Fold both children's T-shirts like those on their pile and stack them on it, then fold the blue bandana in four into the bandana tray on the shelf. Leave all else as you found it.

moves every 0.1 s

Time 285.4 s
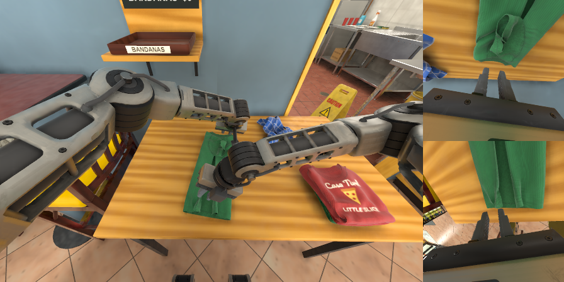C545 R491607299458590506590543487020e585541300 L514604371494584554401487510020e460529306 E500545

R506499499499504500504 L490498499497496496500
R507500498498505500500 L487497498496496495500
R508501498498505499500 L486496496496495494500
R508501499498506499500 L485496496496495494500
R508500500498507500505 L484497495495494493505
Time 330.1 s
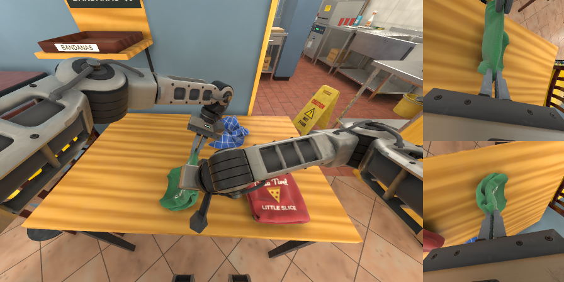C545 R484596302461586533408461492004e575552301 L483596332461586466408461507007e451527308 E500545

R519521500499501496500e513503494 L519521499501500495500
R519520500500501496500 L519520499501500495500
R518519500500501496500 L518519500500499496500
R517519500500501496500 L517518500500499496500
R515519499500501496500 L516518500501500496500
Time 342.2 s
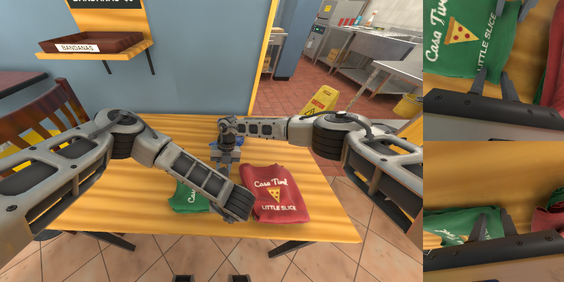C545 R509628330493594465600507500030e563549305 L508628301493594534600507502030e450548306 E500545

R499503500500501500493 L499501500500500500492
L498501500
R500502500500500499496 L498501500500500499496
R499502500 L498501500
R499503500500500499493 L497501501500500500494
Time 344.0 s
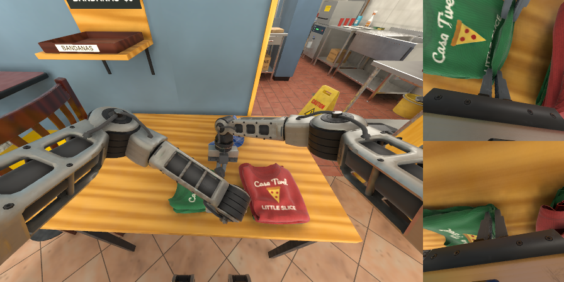C545 R507628330493594466600507499008e561549306 L506628301494594535600506501007e448547307 E500545

R496499499 L498499500
R494495500 L497495500
R493492500 L496491501
R494490499 L495489501
R494488500 L495488500e495488503
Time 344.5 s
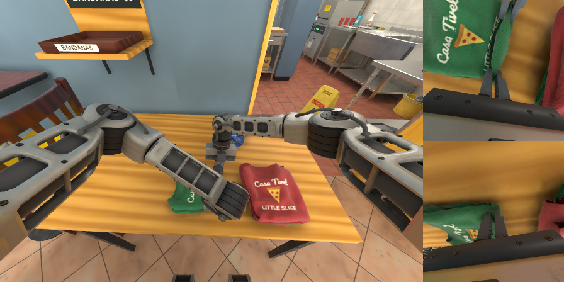C545 R504625329493594466600507499007e560547306 L504625301494594534600506501007e446545307 E500545

R495487500 L495487500
R495487500 L494486501
R495486500500501500500 L494486501
R494485501 L495485500
R494484501 L495484499500501501500
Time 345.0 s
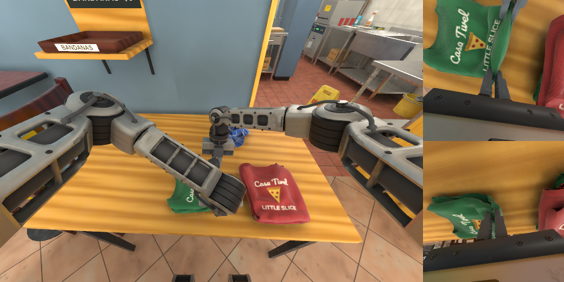C545 R501617330493594466600507498007e560544307 L501617301494594534600506501007e443539308 E500545

R495483500 L495483500
R496482500 L495482500
R496482501 L495482501
R496481502499501500500 L495482501
R496480501 L496481501500501500500
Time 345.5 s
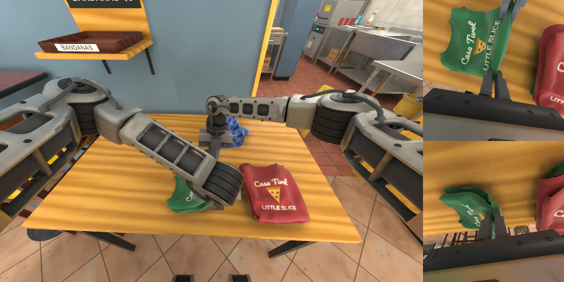C545 R499607330493594465600507498007e559539308 L498607301493594534600507500007e439533309 E500545

R497480501 L497481501
R497478502e501484500 L497479501
R497476502 L498477501
R498474501500501500500 L498475501500501500500e494482499
R498473500 L497474501e494481498
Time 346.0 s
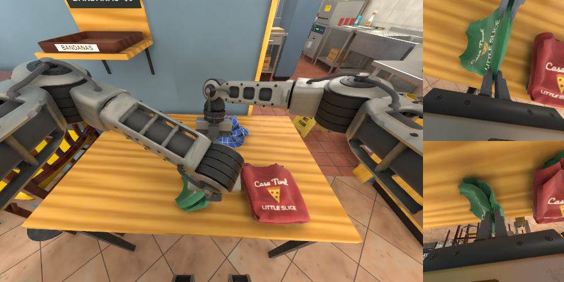C545 R497595331493593465600507497007e559531308 L497595302494594534600507499007e435525308 E500545

R499472501 L497473501
R499472501500501500500 L497474501
R499474502 L497474501499501500500
R499476502500501500500 L497475502
R500478502500501500500 L498477503500501500500
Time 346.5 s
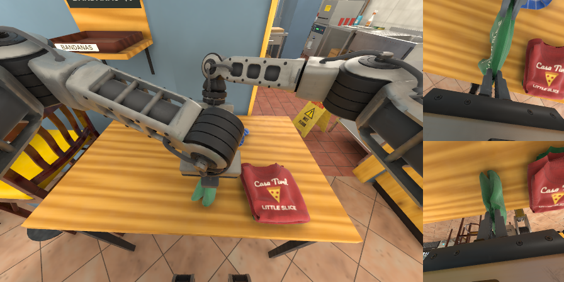C545 R497580331492594466600507495007e559524308 L495581303495594534600506498007e431517307 E500545

R500480502 L498479503500502501500
R501482503500503501500 L499480503500503501500
R503483504500505501500 L500481504500504501500
R508482505500507501500 L501483505500506501500
R511482505500509502500 L502483506501508502500
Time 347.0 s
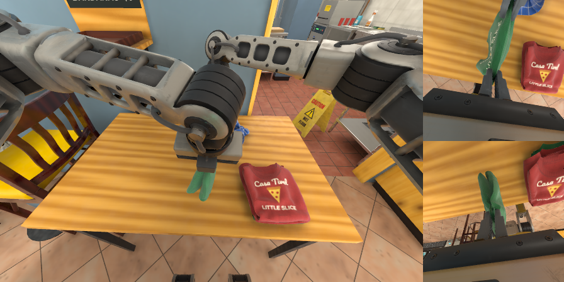C545 R498570333489594467599508488007e562520307 L495570305496594534599508491007e428511305 E500545

R514483505500511502500 L503484507501510502500
R516484505500512503500 L504484508501511502500
R518485506501513503500 L504485509501513503500
R519486507501515503500 L505485510501514504500
R519488506501516503500 L506487510501514503500
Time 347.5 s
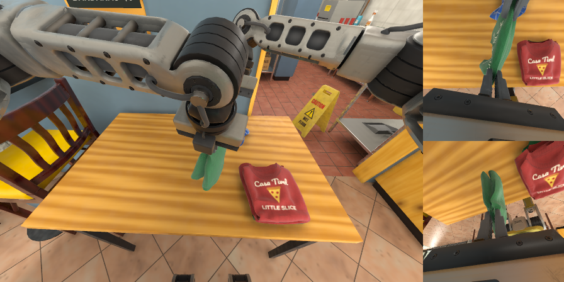C545 R507562336477593472593513466007e574517304 L497561309499593536594513469007e427508304 E500545

R520489506501516503500 L506488511501515503500
R520490505501516504500e527493488 L507489512502515503500
R520490504501516504500e527495487 L508490512502514503500
R520492503502515503500e525497487 L508492511502513503500
R519494504502514502500 L508494512502513502500
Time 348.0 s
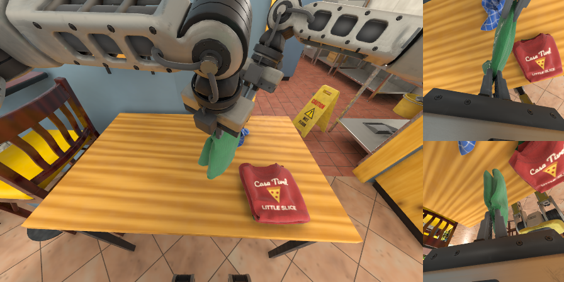C545 R518556338464592483578520441007e589514298 L501556315504592539582519446007e427506303 E500545

R520495505502513502500 L509495512502513502500
R521495506502513502500 L511495513502512502500
R522496505502514502500 L514496514502512502500
R523496504502514502500 L515497515502513502500
R524495504502514502500 L514497515503513502500
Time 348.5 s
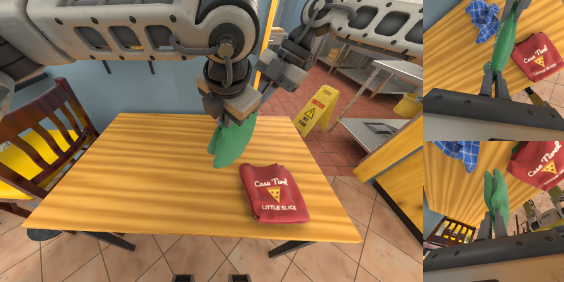C545 R529554341458591497560525424007e600515290 L507553323509591540566524429007e430507304 E500545

R524495505502514502500 L515496514503513502500
R523496504502513502500 L516496514503512501500
R523497504503513502500 L516497514503512501500
R523498505503513501500 L516497514503512501500
R522498505502513501500 L516497515503512501500
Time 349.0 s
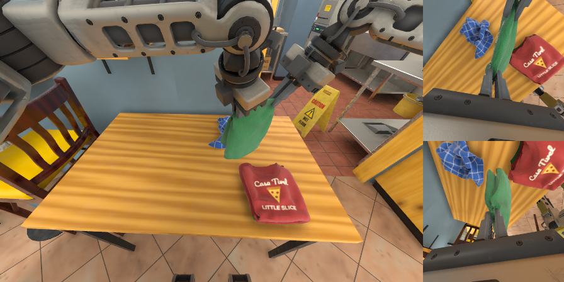C545 R542552343456589512538531413007e609516281 L516551331516589542547530417007e435508305 E500545

R521498504502512501500 L516498515503511501500
R519499503503511501500 L516498514502510501500
R517499503503511501500 L515498512502509501500
R516499503502510501500 L514498511503509500500
R514499503502509501500e507499489 L512499511503508500500
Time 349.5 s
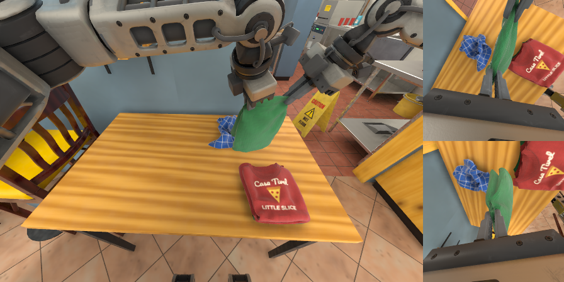C545 R552551345458587525519535408007e615517273 L524550338523588542531535411007e441509306 E500545

R513500503503508500500e507498488 L510500510503507500500
R512500503503508500500 L509501509503507500500
R510500502502507501500 L509501508503506500500
R509500502502506501500 L509500508502505501500
R509501502502506500500 L508500508502506501500
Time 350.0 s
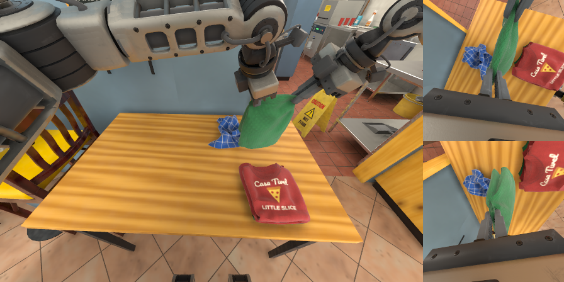C545 R558551347461586534506539408007e618518268 L530551343527586543520539410007e444511306 E500545

R509501501502506500500 L507501507502505500500
R507501501502505500500 L507501507502504500500
R507501502502505500500 L507501506502504500500
R507501502502505500500 L506501505502504500500
R506501502502505500500 L505501505502504500500
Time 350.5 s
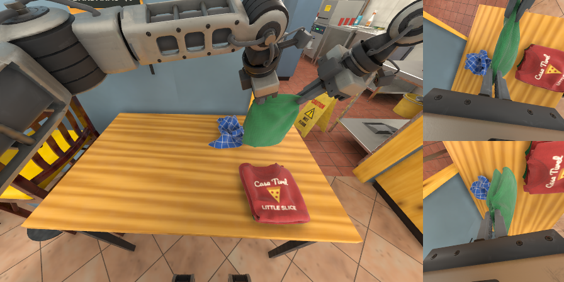C545 R562552347465584541497543410007e620519265 L533551346530585544512542410007e447512306 E500545

R505500501502504501500 L505501506502504500500
R504500501502503501500 L505501505502503500500
R504501501501503500500 L504502504502502500500
R504501501501503500500 L503501503502502499500
R503501501502503500500 L503501503501502499500
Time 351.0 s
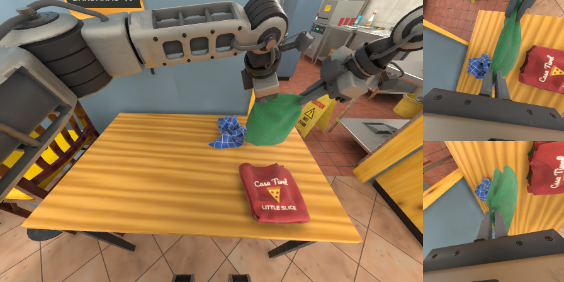C545 R565552348467583545491545411007e621519263 L536552349533583545507546411007e448513307 E500545

R502501500
hold
hold
hold
hold
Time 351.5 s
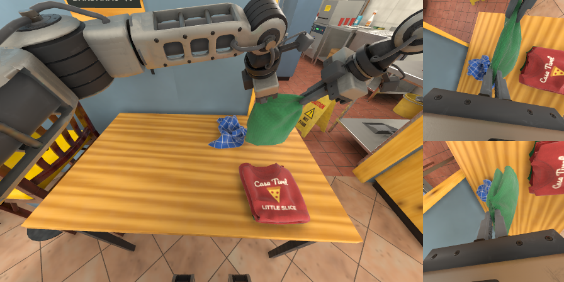C545 R565553348468582547490546412007e621520263 L536552349534583545507546411007e448514307 E500545

hold
hold
hold
hold
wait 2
R500504498 L500505497501501500500
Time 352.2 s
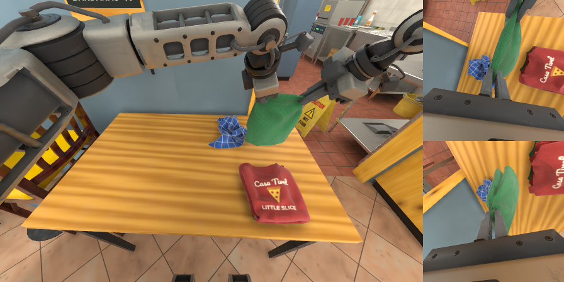C545 R565553348468582547490546412007e621520263 L536552349534583545507546411007e448514307 E500545

R501509495501500500500 L500509494
R502512492 L500512492501500500500
R501512491502501500500 L501513491502499500500
R500514490 L500514491
R500515489 L500513490
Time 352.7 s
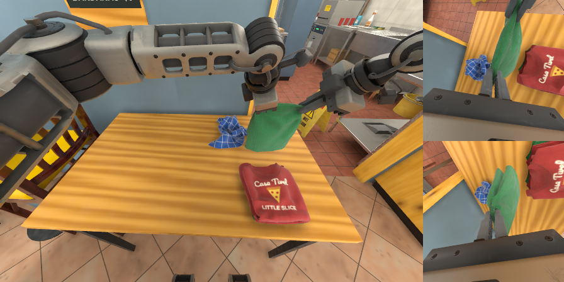C545 R565559344468581549489548413007e623523258 L536558345534581547507548413007e447516307 E500545

R500513489501500500500 L500513488501500501500
R500512488 L500512486
R500511486 L500510484
R501510484 L500509484
R500509482 L500509482e499499500
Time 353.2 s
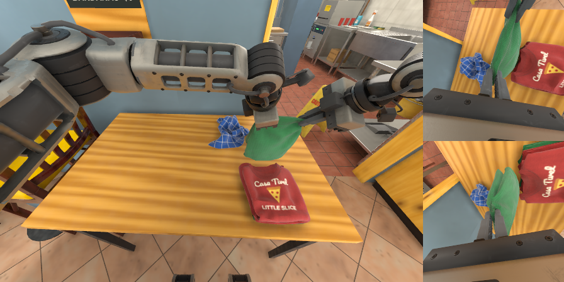C545 R565565337468581550489549413007e625526251 L537565338533581548507549413007e446517307 E500545

R500509480499500500500 L500509480499500500500e499499500
R500509479 L500508479e499500500
R499508478499500500500 L500509479499501500500e500501500
R500509478498500501500 L500509480498501500500
R501510478 L500509480
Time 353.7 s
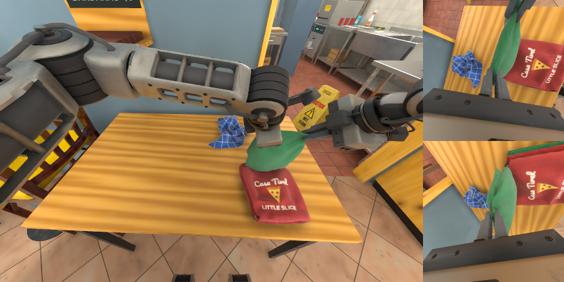C545 R565570326468582548489547412007e627528242 L536569327534582546506547412007e446517308 E500545

R501511478498499500500 L500511479498500500500
R501512479497499500500 L500513477497500500500
R501513480497500500500 L500513478497501501500
R501513480497500500500 L501513480497501501500
R501514481497499500500 L501515481497501500500
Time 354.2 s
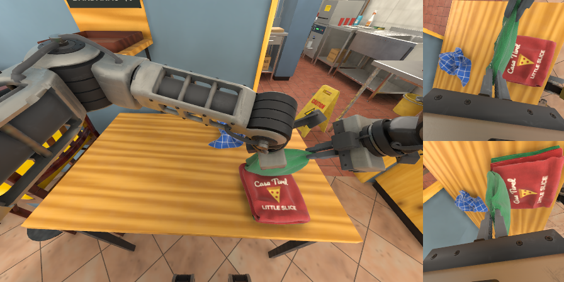C545 R566577314467584544490543410007e627531233 L537576315534584542505543410007e448520308 E500545

R501516482496499500500 L501516481496501500500
R500517483496500500500 L501517482496501500500
R500518483496500500500 L501518484496500500500
R500518484495499500500 L500519485495501501500
R501519485495499500500 L500519485495501501500
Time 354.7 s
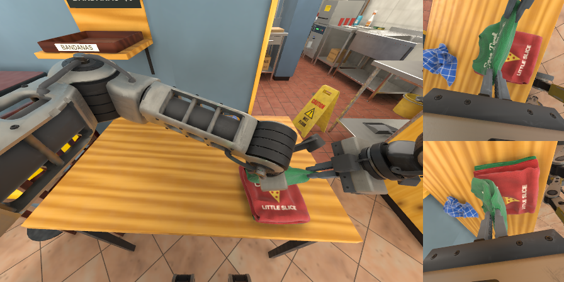C545 R566586305467587537491536407007e627531227 L537585306534587535504536407007e451526308 E500545

R501519486496499500500 L500519486496501500500
R501518487496499500500e499502494 L501518487496501500500
R501516488496500500500e499502497 L500517488496501500500
R501516489496500500500e499502498 L499517489496501500500
R500516488496499500500 L499517489496501500500
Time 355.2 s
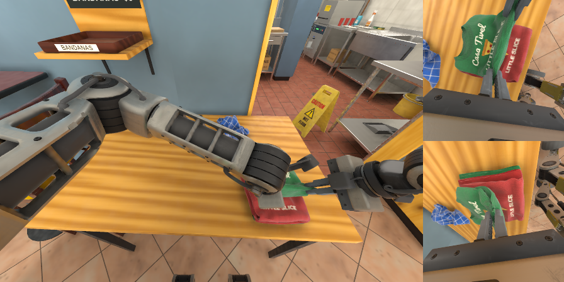C545 R566596298466589530493529405007e627532225 L537595299534590528503529404007e452532308 E500545

R500515489496499500500 L500516490496500500500
R500515490496500500500 L500515491497500500500
R500514491497500500500 L500514492497501500500
R499513492497500500500 L500513492497501500500
R499512493497499500500 L500512493497500500500
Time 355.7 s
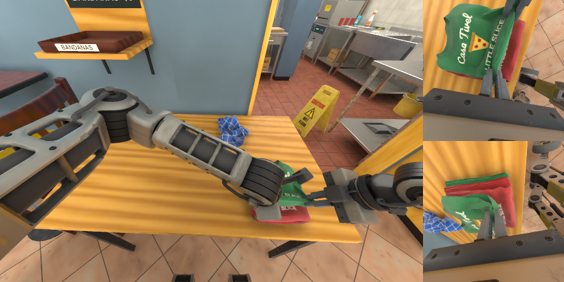C545 R566603293466591524493523403007e627532225 L537603294535591522502523403007e452538307 E500545

R500511494497499500500 L499511494497500501500
R500509495 L499509495
R500506498499500500500 L500506496499501500500
hold
hold
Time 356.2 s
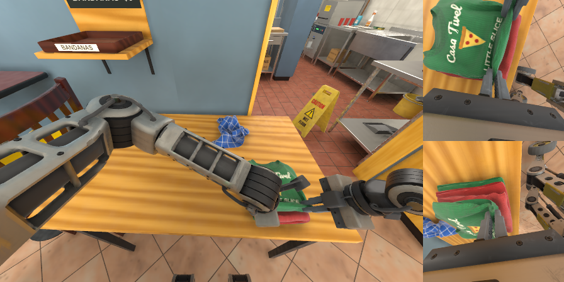C545 R566607291466592521494521402007e627532227 L537607292534592519501520402007e453541307 E500545

hold
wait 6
R500500497499500500500 L500500498499500500500
R501501494 L500501495
R501501494498500500500 L500501494498500500500
R500501494497500500500 L500501494498500500500
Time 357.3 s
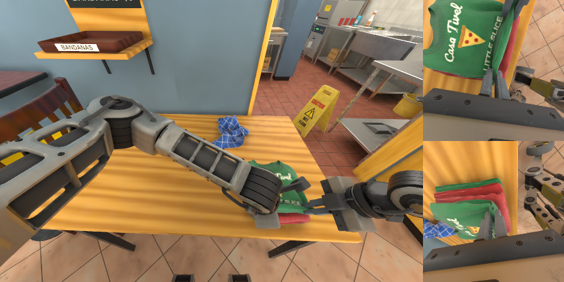C545 R566608289466592520494519402007e627532226 L537607290534592518501519402007e453541307 E500545

R500501495 L500501495498500500500
R500501496498499500508 L500501495497501500509
R500501496497499500500 L500500495497501500500
R500501496496499500515 L499500496497501500515
R500501496496499500500 L500500496496501500500
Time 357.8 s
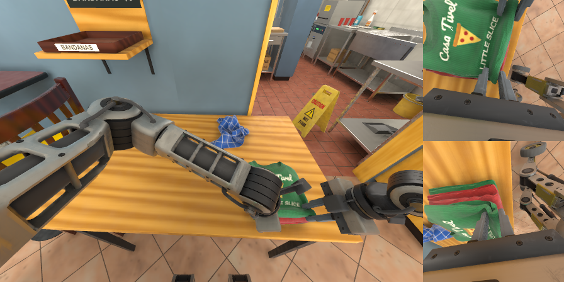C545 R566608287466593515496514401022e627531226 L537608288535593513500514401022e452542307 E500545

R499500496496499500500 L500500496495500500500
R500499494495499500500 L500499495495500500500e500498500
R500497493495499500500 L500497494495501500500
R501494492495499500500 L501494493496501500500
R500492493495499500500 L500493493495501500500
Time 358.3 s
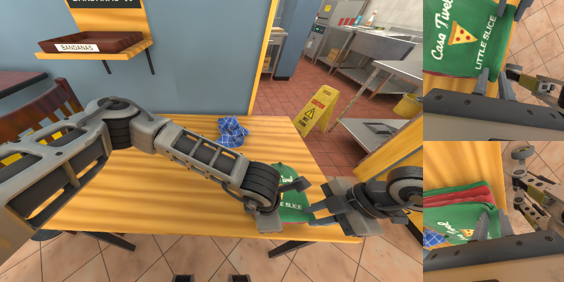C545 R566607283465594506497505400022e627531227 L537607285535594505499505400022e452541307 E500545

R500490495495500500500 L499491494495501501500
R501489498495500500500 L499489497495501500500
R502486499496499500500 L498485499496501500500
R503483500496499500500 L497482500496501500500
R503480500496499500500 L496480500496501500500
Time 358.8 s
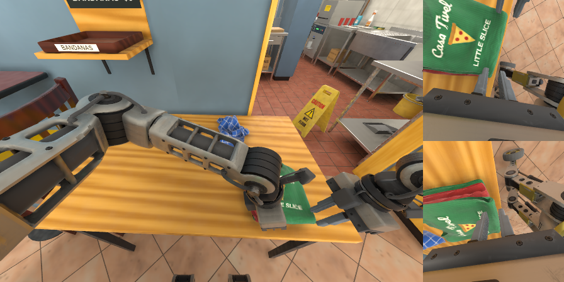C545 R567600282465594498499497400022e627531227 L536600283534594496497497400022e449539308 E500545

R504480500496499500500 L496479500496501500500
R502487500 L497486500
hold
R500500500
R500500500
R500499501 L499499501500500500504
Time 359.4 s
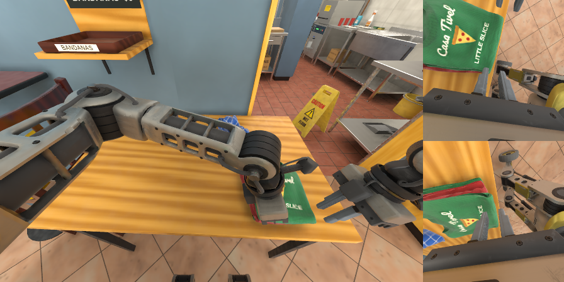C545 R568594282465594494499493400022e627531226 L535594283534594492496493400022e447537308 E500545

R500496506501500500500 L495496508501499500500
R500493512503500500505 L490492515502499500500
R500491516504501500500 L487489520503499500500
R500490518505501500503 L485488523504499500500
R500490520505500500500 L484489526505499500500
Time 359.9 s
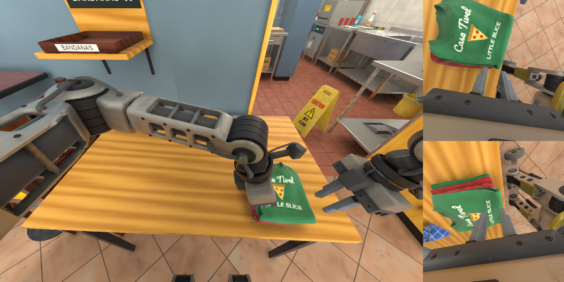C545 R568590288465594499499499400025e627531229 L530589291534594497498498400026e440533309 E500545

R499490522505500500500 L483490528505498500500
R499490525506501500500 L482491531505498500500
R498490527507501500500 L482492532505498500505
R499492529507500500500 L482494535505498500500
R499494531507500500503 L482496538506498501500
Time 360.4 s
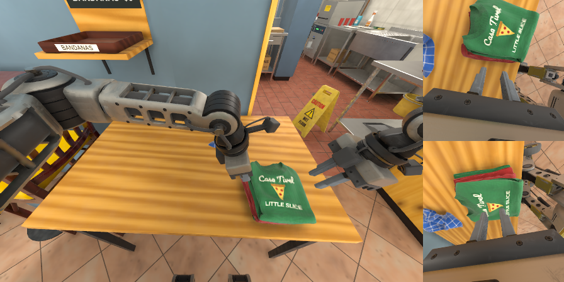C545 R567585302465593510498510401025e627530237 L520585308535594507501507400031e429530308 E500545

R499497533507501500500 L482497539506498501500
R498499535507501500500 L482499540506499501500
R497501537508501500500 L481504541505499501500
R496502539508501500500 L480509543504499502503
R495503540508501500500e494494526 L481514544504499502500e496503500
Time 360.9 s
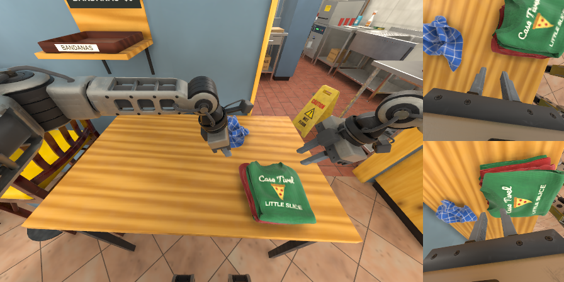C545 R566585321466591523497523403028e626529250 L510586330532593517503517401034e422530306 E500545

R494503541508502500500e491493528 L482517545505499502494
R494504542508502500500e491496528 L484519543505499502500
R494505543508501500500e490501528 L485520540505499502500
R493506541508501500500e488500528 L489518537505499502500
R493507539507502501500 L492517533504499502500
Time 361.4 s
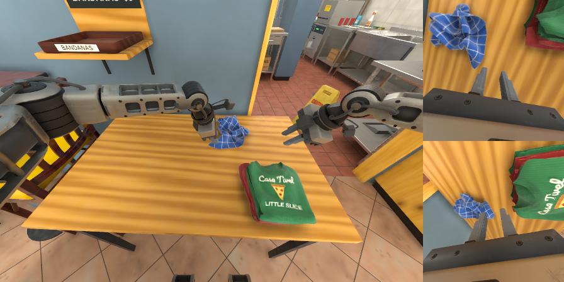C545 R562588344466587536495537407028e621528265 L502596353528593525504525403028e423534306 E500545

R493507538507502501500 L494517529503499502500
R492509537506501500500 L496517526
R491511535506501500500 L497517523
R490513534505501500500 L499517521502500500500
R491514532505501500500 L500516519
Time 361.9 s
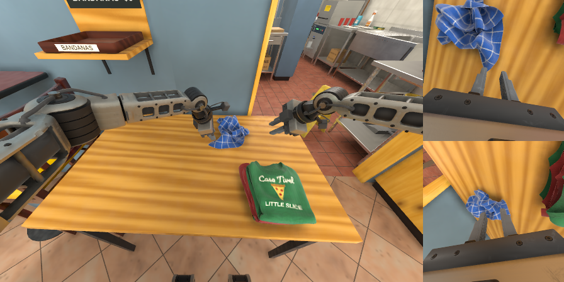C545 R558593364467582546492546412028e612531279 L500605367526592528504528404028e430540307 E500545

R492513530505501500500 L499515516502499501500
R493511527504501500500 L499514512
R494509522503501500500 L499512510
R497505513e491501509 L499507506501500500500
R499501504501500500500
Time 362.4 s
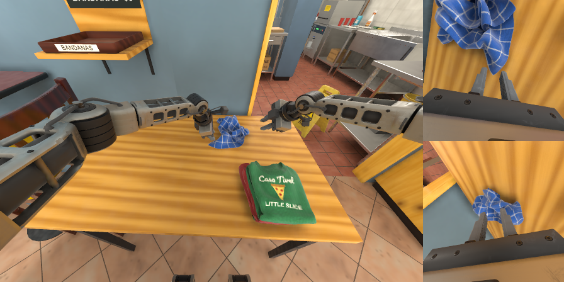C545 R554599377467580551491551414028e605534287 L499612373525592530504530405028e435544307 E500545

R500499500
hold
hold
hold
L500500501501503502500
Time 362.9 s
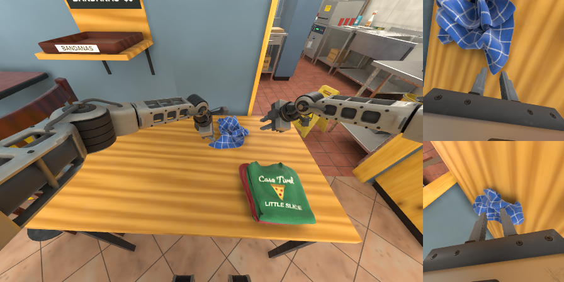C545 R554599377467579551491552415028e605534287 L499612373525592531504530405028e435545307 E500545

L500502501502506504504
L501503501503509505500
L500503502504510506500
L500502502504510506500
L500502502504511506500
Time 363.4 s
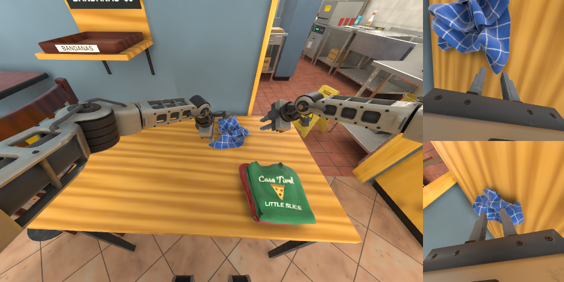C545 R554599377467579551491552415028e605534287 L499613374522592532486536408032e437544307 E500545

L500503502504512507500
L500504502504512508500
L500504502505513508500
L500503502505513508500
L500503501505514508500
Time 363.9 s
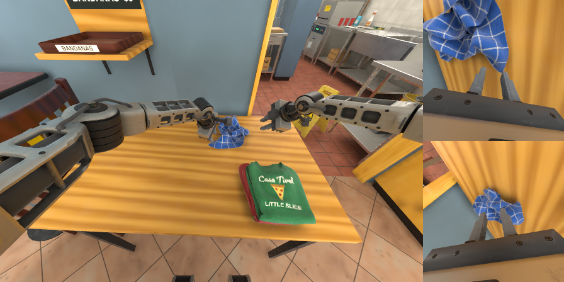C545 R554599377467579551491552415028e605534287 L499615375516592535460539417032e440544307 E500545

L500504502505515509505
L500504502506515509500
L500504501506515509500
L500504501505515509497
L501505501505515510500
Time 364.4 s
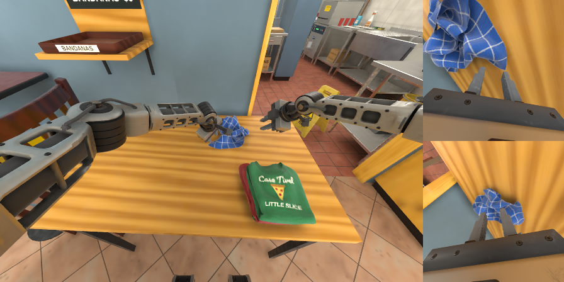C545 R554599377467579551491552415028e605534287 L499617376512591541432537437034e442544307 E500545

L501504501504514510500
L500504501502514510500
L499504502501513511500
L500505501502513511500
L500505501502513511500
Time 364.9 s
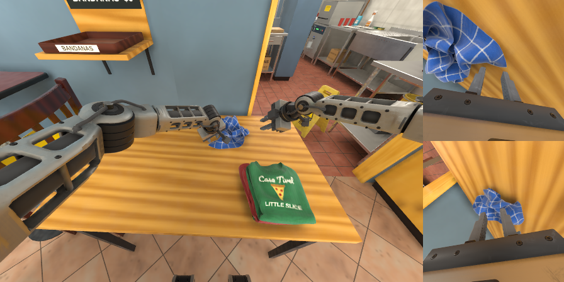C545 R554599377467579551491552415028e605534287 L499620376505590543412525459034e447544307 E500545

L500505501502513511500
L500506501502513511500
L501505500501513510500
L499505501501512510500
L500505500502511509500
